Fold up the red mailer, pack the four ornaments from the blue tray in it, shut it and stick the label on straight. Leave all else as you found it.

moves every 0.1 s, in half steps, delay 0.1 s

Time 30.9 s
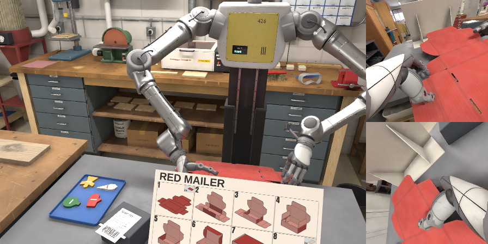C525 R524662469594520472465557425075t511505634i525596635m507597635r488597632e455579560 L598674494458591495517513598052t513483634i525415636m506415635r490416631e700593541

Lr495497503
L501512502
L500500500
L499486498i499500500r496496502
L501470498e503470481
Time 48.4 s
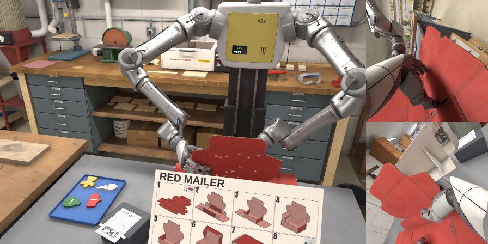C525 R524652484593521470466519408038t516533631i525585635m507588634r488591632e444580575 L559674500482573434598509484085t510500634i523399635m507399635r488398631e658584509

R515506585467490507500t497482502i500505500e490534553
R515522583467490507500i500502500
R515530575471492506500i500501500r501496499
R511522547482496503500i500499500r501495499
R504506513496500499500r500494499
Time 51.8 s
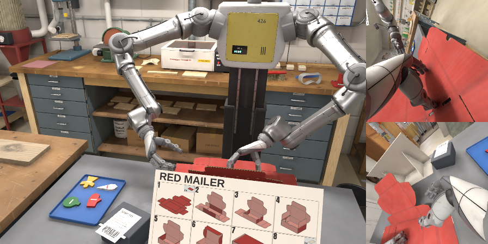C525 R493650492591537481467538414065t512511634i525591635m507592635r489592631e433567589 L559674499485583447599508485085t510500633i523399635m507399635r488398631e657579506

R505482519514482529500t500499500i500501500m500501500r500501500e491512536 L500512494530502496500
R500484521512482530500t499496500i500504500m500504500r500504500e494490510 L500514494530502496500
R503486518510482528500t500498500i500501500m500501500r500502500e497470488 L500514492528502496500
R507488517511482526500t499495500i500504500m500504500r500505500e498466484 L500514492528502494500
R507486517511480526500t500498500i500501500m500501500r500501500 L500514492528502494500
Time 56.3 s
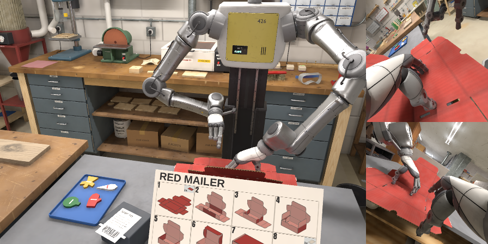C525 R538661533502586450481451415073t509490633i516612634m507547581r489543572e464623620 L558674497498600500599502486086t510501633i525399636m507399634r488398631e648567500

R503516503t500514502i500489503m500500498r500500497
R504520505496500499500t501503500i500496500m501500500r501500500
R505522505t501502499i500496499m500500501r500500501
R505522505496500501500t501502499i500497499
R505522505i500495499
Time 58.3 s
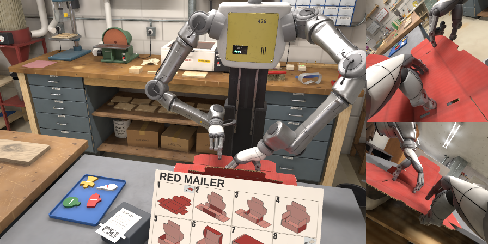C525 R538669526501583444482445419030t513516634i517577635m507547579r489543570e467625617 L558674497498600500599502486086t510501633i525399636m506399634r488398631e648567500

R494460464i499506500e492492473
R494466456e495492466
R494476450t501508500e498492463
R493488446t502510500e500494463
R491500446t502512499e502496464
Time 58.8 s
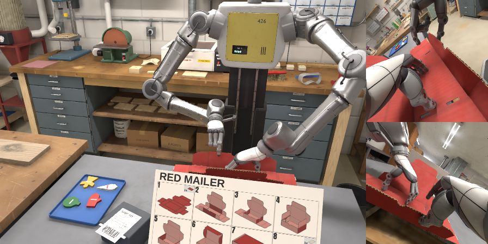C525 R536660516501583444482445419037t512511634i516582635m507547580r489543571e465623610 L558674497498600500599502487086t510500633i525399636m505398634r488398631e648567500

R494514448t502512499e507498467
R498524455t502512499e511500472
R499518473
R500504494t502510499
R505486524
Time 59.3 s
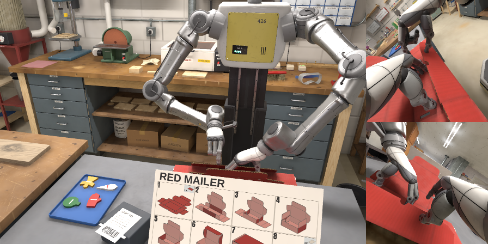C525 R535662504501583444482445418030t513518634i516582635m507547580r489543571e466622602 L558674497498600499599502487086t510500633i525399636m505398634r488398631e648567500

R510472551
R517476568e496506537
R518486572t500501500e498506538
R511486570t500499500e495502541
R497478565t499497501i500499501e485494544
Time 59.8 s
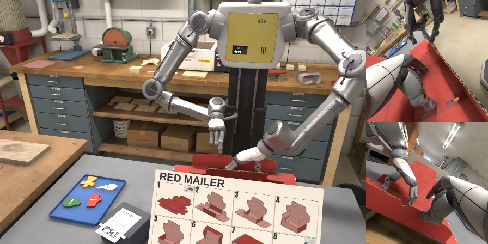C525 R538657517501583444482445419023t515526633i516582635m507547580r489543571e465623610 L558674497498600499599502487086t510500633i525399636m505398634r488398631e648567500

R480470555503500497500t499495501e468480540
R465468545508498492500t500500501i500499500e454468536
R464484529514496484500t500501500i500496499e451460526
R471504516521496478500t500505499i500493499e454458515
R475512509524496475500t500502500i500499500
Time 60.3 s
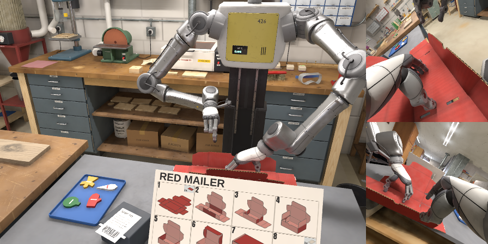C525 R532651531507586449479451415025t514523634i516581635m507547580r489543571e456617620 L558674497498600499599502486086t510500633i525399636m505398634r488398631e648567500

R475512507524494475500t501504500i500497500
R473510508524494475500i500496500
R475510509524494475500t501505500i500494500
R475512507524496475500i500492500
R477514506524496475500t501504500i500495500e462446496
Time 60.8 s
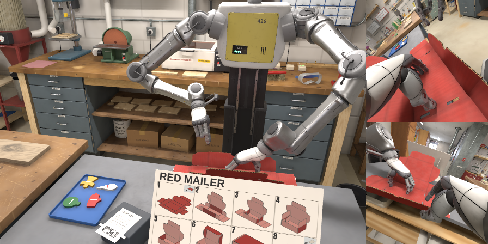C525 R526655534531590470475477406016t515528634i516574635m507547580r489543571e444604623 L558674497498600499599502487086t510501633i525399636m505399634r488398631e648567500

R477514506524494475500t501506500i500494500
R475512507524494475500t500503500i500496500
R475512507525496477500t500503500i500495500
R479510508521496478500t500503500i500495500
R489506505513496486500t501504500i501495500
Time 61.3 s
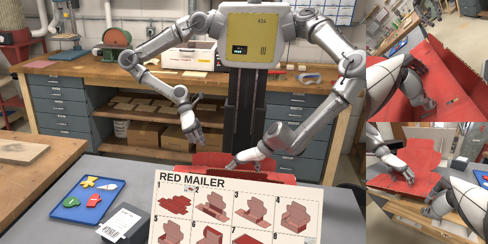C525 R521659537552585490477503403006t516534634i517567635m507547580r489543571e435590622 L558674497498600499599502487086t510501633i525399636m505399634r488398631e648567500

R496500501t501504500i501495500
Rt501504500i501495500
Rt500504500i500495500
Rt500504501i500495500
R499506498t500504500
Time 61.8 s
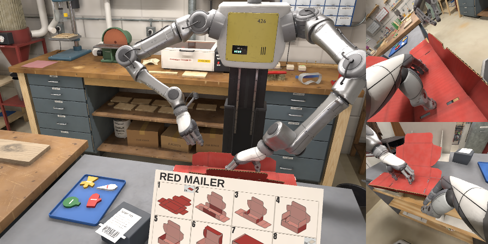C525 R519659538559581498480512403000t517541634i518558636m507547580r489543571e434586622 L557674497498600499599502487086t510501633i525399636m505399634r488398631e648567500

R489536482500496500500t501505500 L505516505
R478562467500494500500t501509497i502491497m500500499r500500499 L505518505
R474548459500496500500t502517494i503484494m500500497r500500497
R476516457t501508497i501494498m500500496r500500497
R487494452t500502499i499501500m500500498e495484454
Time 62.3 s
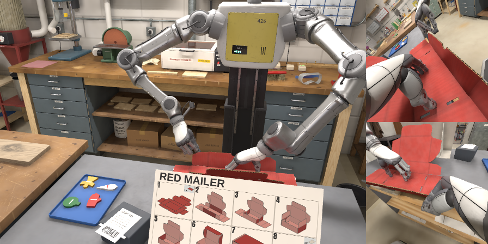C525 R515669532559581500483512402000t517543635i519554635m507547579r489544570e435590618 L558674497498600499599502486086t510501633i525399636m505399634r488398631e648567500

R497482445t501504499i499499500m500500501r500500501
R509482443t501509498i500496499m500500502
R522490446t502522493i503483493m500500501r500501500
R534496449t503530487i505473487m500500497r500500497
R544496450t501503499i500501500r500500497
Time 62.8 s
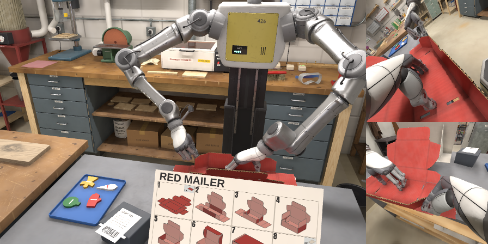C525 R515667518559581500483513402000t517543635i518554635m507547578r489544569e436587605 L558674497498600499599502486086t510501633i525399636m505399634r488398631e648567500

R548500457m500500499r500499500
R553504468t503525490i504479490m500500502r500500502
R556510486t504534484i506467483m500500498r500501498e528530467
R557516503t504532485i506468484r500500497
R554520522t504529487i506471486m500500497r500500497
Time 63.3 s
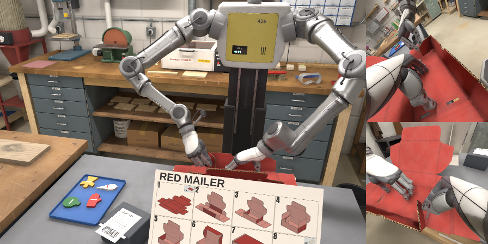C525 R528668509559581500483513402000t518546634i518555636m507547576r489544567e443594593 L558674497498600499599502486086t510501633i525399636m505399634r488398631e648567500

R545520535t502521492i503479491m500500497r500501497
R526512526t501511496i501490496m500501498r500501498
R506500507t501509497i501492497m500501500r500501501
R487482491t502517494i502484494m500500502r500500502
R472466483t503525489i505475489m500500501r500500501
